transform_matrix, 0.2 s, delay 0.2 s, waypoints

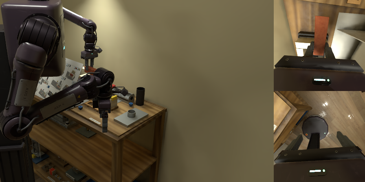R 288 -106 188, 0 0 -100, 0 -100 0, 110. L 261 610 183, -3 4 -100, -78 -63 0, 32. Base. Camera 193 -1067 776, 22 89 -41, 98 -21 6
right matrix: 1.000 0.000 -0.002 0.288 0.000 -1.000 -0.002 -0.106 -0.002 0.002 -1.000 0.188; gripper: 0.110
left matrix: 0.631 -0.775 -0.030 0.261 -0.774 -0.632 0.040 0.610 -0.050 -0.002 -0.999 0.183; gripper: 0.032
base: 0.000 0.000 0.000

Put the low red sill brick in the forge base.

right matrix: 1.000 0.000 -0.001 0.288 0.000 -1.000 -0.001 -0.107 -0.001 0.001 -1.000 0.187
left matrix: 0.622 -0.783 -0.001 0.193 -0.783 -0.622 0.003 0.679 -0.003 -0.001 -1.000 0.188; gripper: 0.000
